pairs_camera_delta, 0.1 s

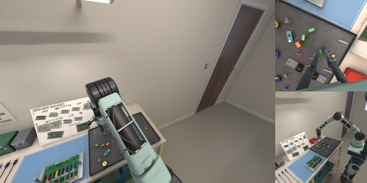R -281 333 768, 0 86 51, -90 -22 38, 30. Base. Camera 742, 0 -86 -51

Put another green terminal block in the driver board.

position x=+0 y=+7 z=+4 rotation rx=+0.0 ry=+0.4 rz=+0.3 | base forward=+0 left=+0 turn_left=+0.0
